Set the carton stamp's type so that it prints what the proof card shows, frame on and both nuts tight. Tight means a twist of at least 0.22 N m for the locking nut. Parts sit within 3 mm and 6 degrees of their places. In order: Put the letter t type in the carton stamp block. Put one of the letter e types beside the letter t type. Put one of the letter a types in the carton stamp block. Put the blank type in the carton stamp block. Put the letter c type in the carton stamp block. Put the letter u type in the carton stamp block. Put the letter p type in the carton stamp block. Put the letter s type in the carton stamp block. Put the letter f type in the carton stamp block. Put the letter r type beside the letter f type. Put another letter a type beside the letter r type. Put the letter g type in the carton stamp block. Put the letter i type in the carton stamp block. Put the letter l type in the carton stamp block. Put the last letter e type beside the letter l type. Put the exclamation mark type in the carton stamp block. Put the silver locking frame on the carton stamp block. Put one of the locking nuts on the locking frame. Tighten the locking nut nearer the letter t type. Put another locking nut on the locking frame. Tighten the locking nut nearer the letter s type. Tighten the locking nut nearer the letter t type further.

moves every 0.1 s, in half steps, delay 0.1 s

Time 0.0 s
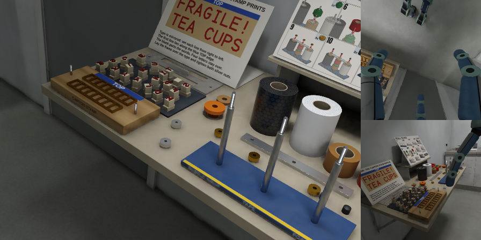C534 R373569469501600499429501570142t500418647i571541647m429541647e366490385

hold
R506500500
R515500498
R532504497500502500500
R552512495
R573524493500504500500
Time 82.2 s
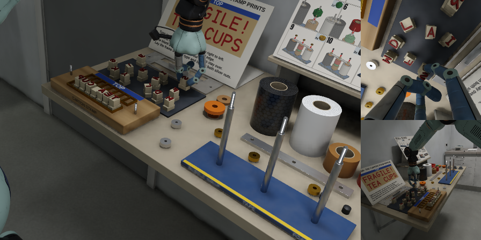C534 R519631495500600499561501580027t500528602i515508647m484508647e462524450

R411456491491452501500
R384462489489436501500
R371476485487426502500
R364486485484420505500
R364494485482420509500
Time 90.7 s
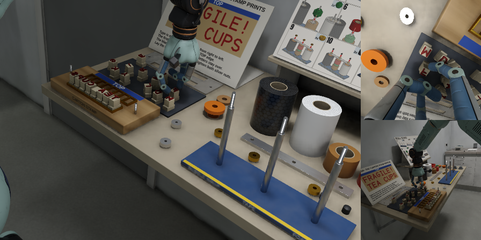C534 R516635487500600499427501569038t500528602i523513647m477513647e460521447

R500506500
R500504500
hold
hold
hold
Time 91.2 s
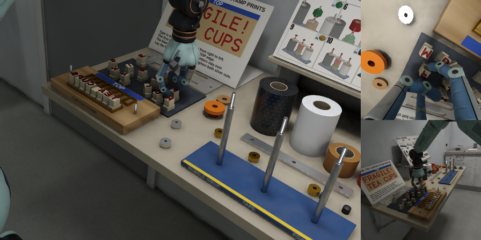C534 R516637487500600499427501569038t500528602i523513647m477513647e461521447

Ri492495500m508495500
hold
hold
hold
Ri496498499m504499499
Ri495498498m506499498
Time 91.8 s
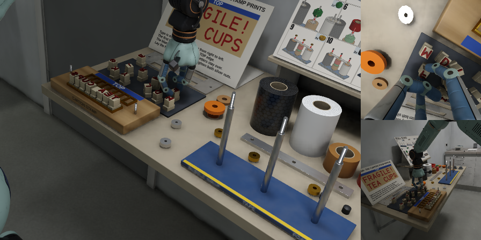C534 R516637487500600499427501569028t500528602i517509648m483509647e461521447

Ri493498496m508499497
Ri492498495m509499496
Ri491499495m510499496
Ri490500496m511499496
hold
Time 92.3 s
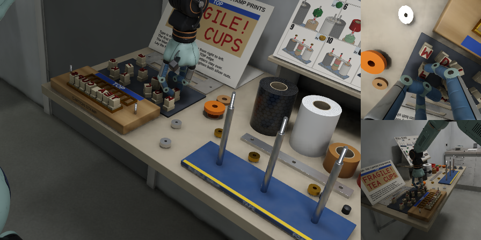C534 R516637487500600499427501569027t500528602i516508646m484508647e461521447

hold
R500492500
R500484500
R500472500
R498464499
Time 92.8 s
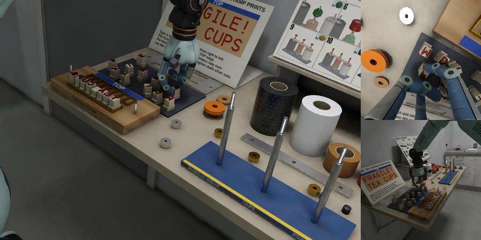C534 R516635487500600499427501569027t500528602i516509646m484509647e460521447

R489460495498500499500
R474462488494498500500
R455466478488498498500
R436476470484498497500
R425488464482496497500
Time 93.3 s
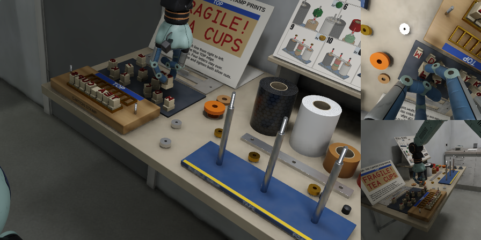C534 R509625484501600493427506568027t500528602i516509646m484509647e454514444

R421498463480496496500
R425504464482496497500
R429508466482496499500
R446510473485498500500
R467510486492500500500
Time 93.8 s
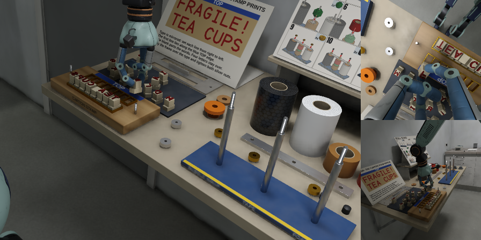C534 R489625474505597477425519563027t500528602i516509646m484509647e442506441

R483508493496500501500
hold
hold
hold
R501502498501500498500
R502506494504500495500
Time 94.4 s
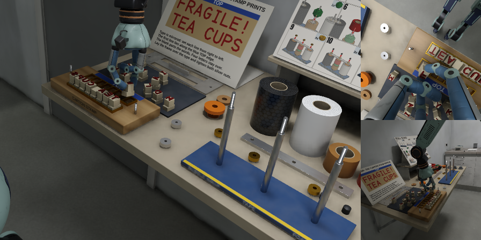C534 R486626473505597475425521562027t500528602i516509646m484509647e441505442

R502508492506498494500
R504508495
R503506499
R500506500501500498500
R500504500
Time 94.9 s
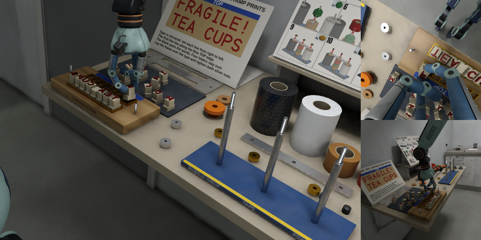C534 R487628471509597477425521562027t500528602i516509646m484509647e441505441

R497502501
R497502503
R499502504
R501502504
R501500504
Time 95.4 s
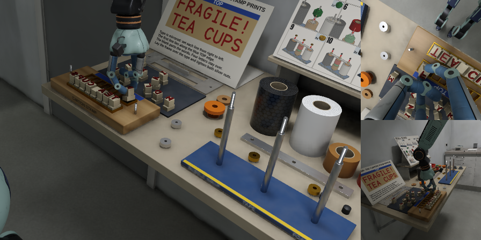C534 R486629472510597478425522562027t500528602i516509646m484509647e441505441

R501500503
R502502501504500501500
R501504496510500503500
R502504492515500507500
R505506491520500510500
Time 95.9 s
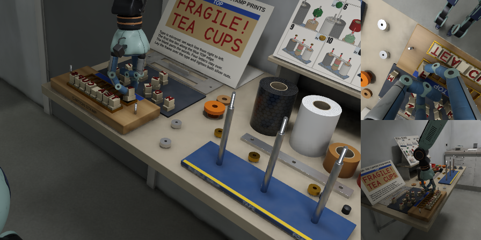C534 R487629472509598481425519563027t500528602i516509646m484508647e441505441

R507506490521502515500
R509506490521502521500
R509504492519502520500
R506502495
R503500499503500503500
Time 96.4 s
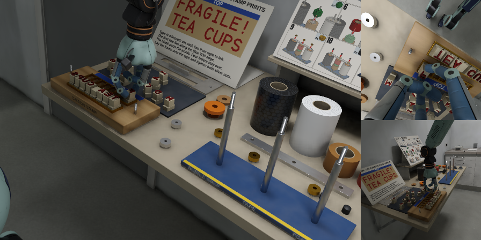C534 R488631470494600498425496566027t500528602i516509646m484508647e444504436

hold
hold
Ri508505500m492505500
Ri507504499m493504499
hold
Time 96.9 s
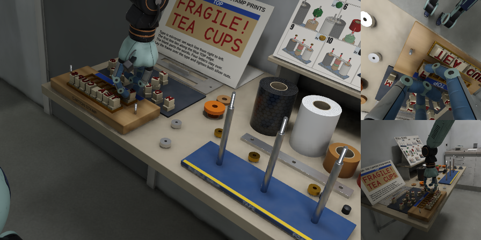C534 R488631470493600500425494566028t500528602i517509646m484509647e445504436

Ri506503499m494503499
Ri502501501m498501501
hold
Ri499500501
hold
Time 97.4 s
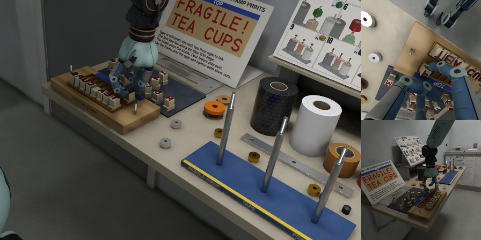C534 R488631470493600500425495566040t500528602i524514646m476513646e445504436

hold
R500494500
R500486500
R500480500
R500478500
R499482502
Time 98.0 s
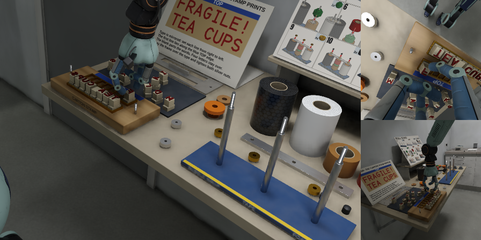C534 R488628470493600500425495566039t500528602i523514646m477513647e444503435

R501490511
R503496530500498500500
R506500554499498497500
R507502578499496496500
R507502592501496496500
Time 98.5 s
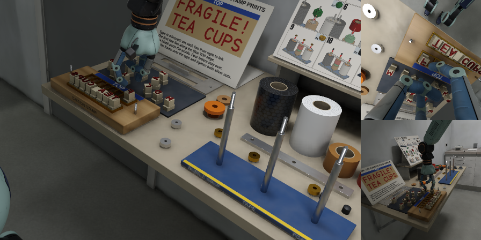C534 R489626477494600499424496565039t500528602i523514646m477513647e443504437

R509508599502496494500
R512516598502496494500
R511520593501496496500
R509522586501498496500
R505520564501498496500
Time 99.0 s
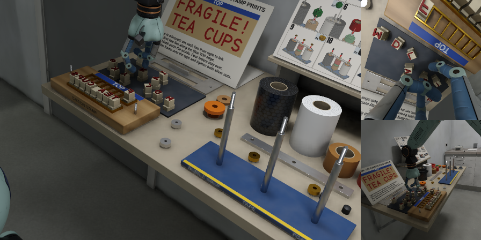C534 R492629502498600499422499562039t500528602i523514646m477513647e448514450

R505516539
R503508518
hold
hold
hold
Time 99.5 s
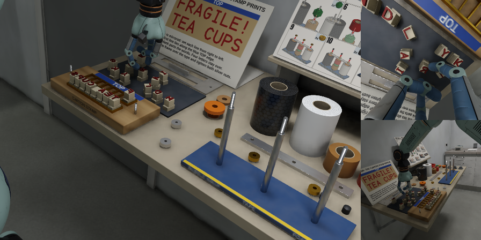C534 R494632512499600499421500561039t500528602i523514646m477513647e450520457

R500504500501502498500
R499510497
R499514497501502498500
R500516500
R500518500
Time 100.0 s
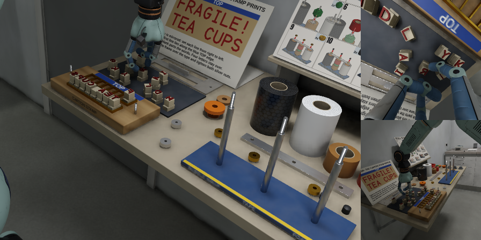C534 R493634512500600500422501562039t500528602i523514646m477513647e450520457

R502518501
R502512501
R500508500
hold
hold
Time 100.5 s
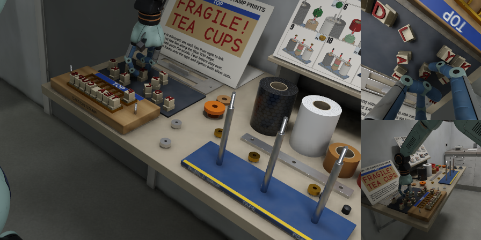C534 R494637512501600500422501563039t500528602i523514646m477513647e451522458

hold
hold
Ri493496501m508496500
hold
Ri492495500
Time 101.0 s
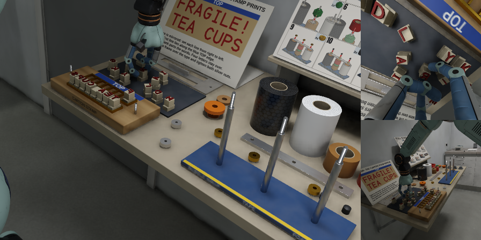C534 R494638512501600500422501563035t500528602i521512647m479512647e451522458

hold
Ri496498499m503498499
Ri495498499m505497498
Ri493498498m507497497
Ri492497498m508497497
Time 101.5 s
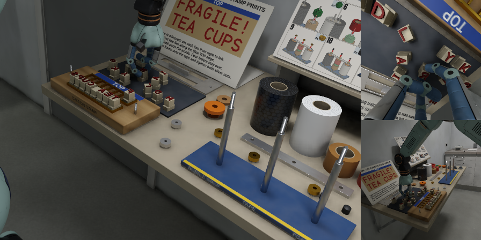C534 R493638512501600500422501563028t500528602i516509647m483508647e451522458

Ri491498497m510498497
Ri490498496m511499496
hold
hold
R499494497498508499500
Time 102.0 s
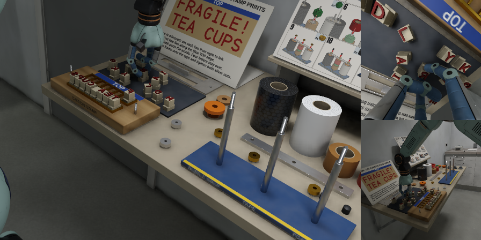C534 R494638512501600500422501563026t500528602i516508647m484507647e451522458

R498486493498516499500
R495474488498530499500
R493468483496546499500
R490464478494562498500
R487468473495578496500
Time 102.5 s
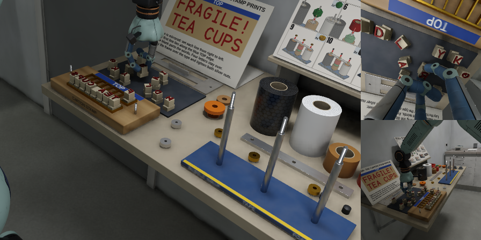C534 R492632509501600497442503582026t500528602i516508647m484507647e449519456

R485480466494592494500
R485490462494604494500
R485496462492608491500
R485498462493608489500
R483500461494610486500
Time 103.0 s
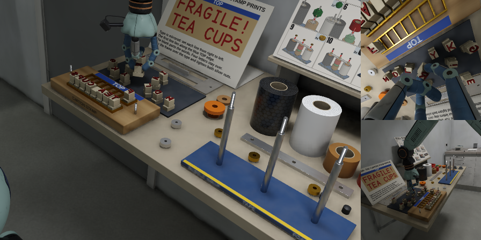C534 R488628499503599490529509595026t500528602i516508647m484507647e445513451

R483502459495610484500
R483500459495610484500
R483500461495610482500
R483500461496610480500
R483500461496606478500
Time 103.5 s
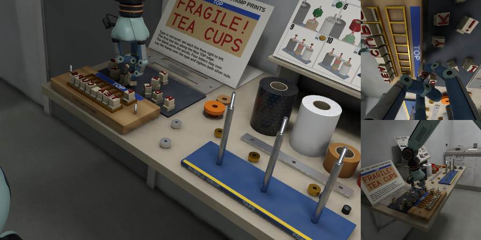C534 R483628488504598482597500524026t500528602i516508647m484507647e442509448

R486500464496596478500
R486500471498584480500
R489502476497570482500
R491500481498554487500
R494500486499536491500
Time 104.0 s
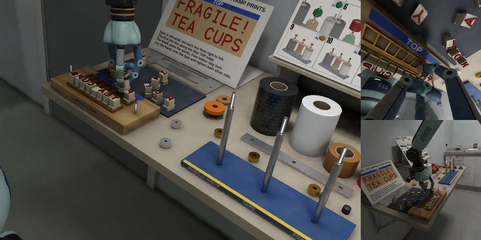C534 R480628480506597475584482449026t500528602i516508647m484507647e440507445

R498500493500520494500
R499500497499510497500
hold
R500500500500500500500
hold
hold
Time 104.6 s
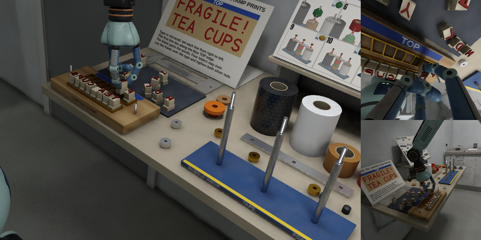C534 R479628478506596474575479438026t500528602i516508647m484507647e439506445

R503502497
R506506495503500499500
R504508495
R501506496
R500506500
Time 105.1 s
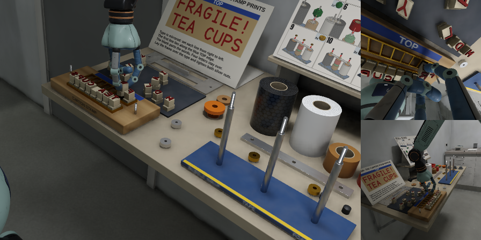C534 R480629477506597475575479438026t500528602i516508647m484507647e439506445

hold
R499502502
R497502503
R499502504
R501500504
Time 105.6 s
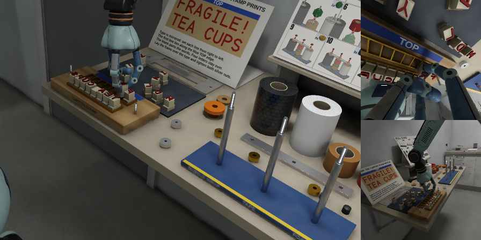C534 R479630478506597475575479438026t500528602i516508647m484507647e440507445

R501500504
R501502503
R502502501506500502500
R503502497511500504500i499501499m501501500
R502504492519500508500i498502498m502502499
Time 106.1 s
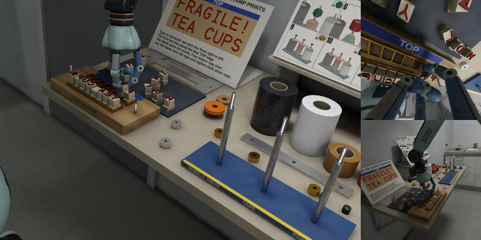C534 R480630478505597478575481437026t500528602i516508647m484508647e440507445

R505504491521502513500i498503498m504503499
R507502490520502517500i496502498m506503498
R509500492516502517500i495501498m508502498
R506500495509500511500i493499498m509500497
hold
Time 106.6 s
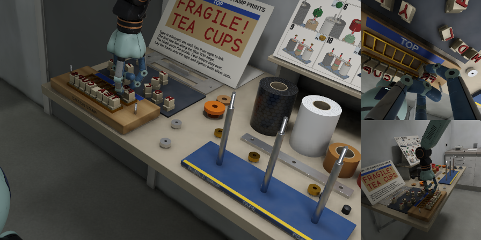C534 R481631476493600493575501434029t500528602i517511646m484511647e442505440

hold
R500498500
R502494501
R500492500
R500490500
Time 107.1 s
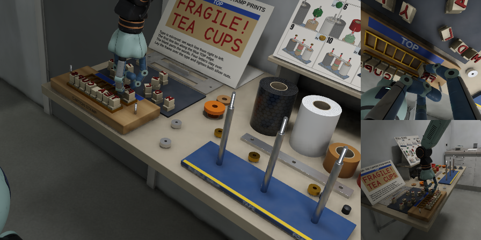C534 R481630476492600494576502435029t500528602i517511647m484511647e442505439

R500490500
R500494500i497496500m501496500
R500496500i495495499m501494499
Ri493493498m502492499
Ri492495497m504494498
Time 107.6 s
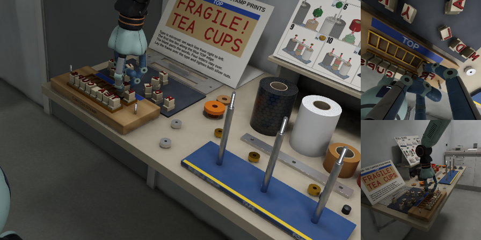C534 R481628476492600494576502435027t500528602i516507647m483507647e441504438

Ri492498497m507498498
Ri492502497m510503497
R500494500498500499500
R497488501495500496500
R494480505490500491500i500504499m504505499
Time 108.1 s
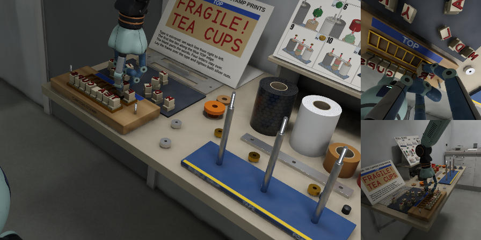C534 R481627476493599493576501435026t500528602i515507647m483507647e441504438

R494478506486498485500i500504499m505505498
R494486506482498484500i499504498m506505497
R492496506480498483500i496502498m507502496
R491502508481498481500i493499497m507499496
R491506508483498482500i490495497m506495497
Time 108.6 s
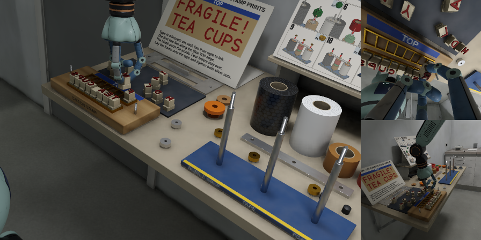C534 R480624478507597478575481437030t500528602i518512647m486513646e437503440

R494514506484500485500
R496520505487500488500
R497518503
R498514499497498497500
hold
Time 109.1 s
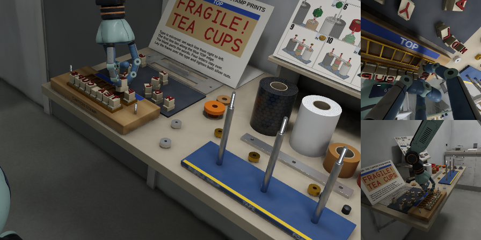C534 R479628479517593468573466441027t500528602i516508646m484509646e437506447

R500502500
hold
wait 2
R503504497506502502500
R506506494511504504500
R506506494510504503500
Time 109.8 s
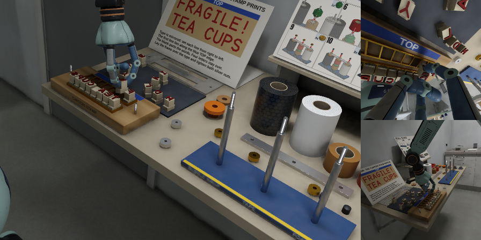C534 R479629478517593469573467440027t500528602i516508646m484509646e437507447

R503506497
R503506499
R500504500
hold
R497502501
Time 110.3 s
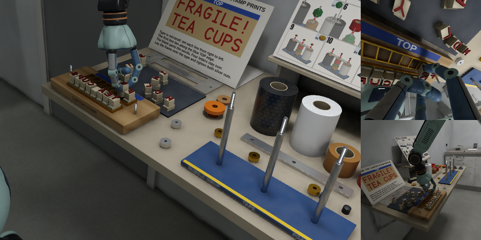C534 R480630478515595472572470438027t500528602i516508646m484509646e438506446

R499502504
R500502506
hold
R501500504
R502500501504500501500
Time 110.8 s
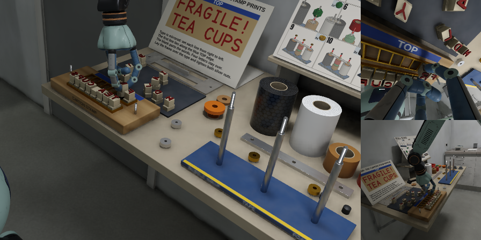C534 R479631479515595472572470438027t500528602i516508646m484509646e438507447

R503502499510500503500i499500500m502499501
R502504494517502507500i498501500m503499502
R504504493520502510500i497501500m505498501
R507502490521500515500i495501500m508498500
R509502492517500518500i494500499m510497498
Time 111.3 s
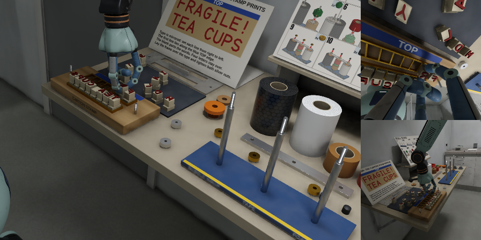C534 R480631478510598482573480434028t500528602i516509647m483509648e438505443

R506502495512500514500i494499498m511497495
hold
hold
Ri499500499m502501498
Ri501501499m500501498
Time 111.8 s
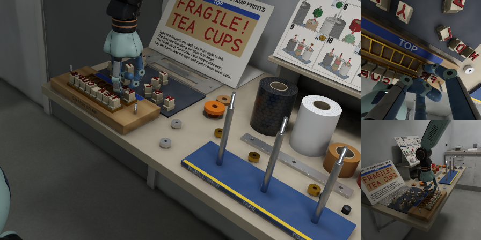C534 R480631477501600492574493433027t500528602i516509647m484508648e440504440

Ri507504499m494505499
Ri506504499m493505499
Ri508505499m491506500
Ri504502501m497502501
Ri501501501m500500501
